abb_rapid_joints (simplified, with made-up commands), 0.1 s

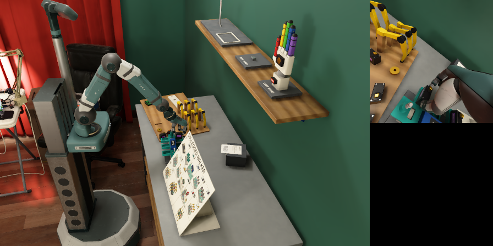R joints -5 25 119 5 4, 566 64 97, -10 3 -99, 99 3 -10, 21, tips 15 22 124, 16 71 125, 6 45 63. Torso joints 602. Base. Camera 549 -1461 1258, 3 81 -58, 100 -3 0
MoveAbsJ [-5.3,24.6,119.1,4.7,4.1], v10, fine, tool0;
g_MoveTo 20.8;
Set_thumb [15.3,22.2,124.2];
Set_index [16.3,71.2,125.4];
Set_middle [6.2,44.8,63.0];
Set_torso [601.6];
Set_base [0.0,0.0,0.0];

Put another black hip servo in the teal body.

MoveAbsJ [-5.5,25.0,118.4,5.0,4.2], v30, fine, tool0;
g_MoveTo 5.4;
Set_thumb [16.8,42.0,119.2];
Set_index [18.2,50.9,120.0];
Set_middle [6.2,44.9,63.0];
